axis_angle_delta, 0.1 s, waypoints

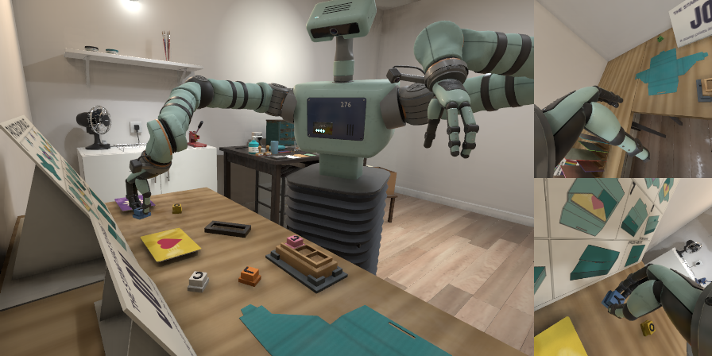R 614 -297 58, 0 0 -100, -2 -100 0, 19, tips 13 22 105, 18 53 106, 3 54 105. L 440 291 241, 0 0 -100, -90 -43 0, 81, tips 13 10 103, 18 -89 104, 3 -90 105. Base. Camera 992 272 290, -84 -49 -24, -51 86 3

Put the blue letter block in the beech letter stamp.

right position: -0.1 0.6 1.2; rotation: 0.07 -0.01 -1.00 0.5; gripper: 0.6; thumb: 0.0 0.7 -0.2; index: 0.0 -0.5 -0.1; middle: 0.0 -0.2 -0.1
left position: 0.0 0.1 0.0; rotation: -0.23 -0.18 -0.96 0.3
base: 0.0 0.0 0.0
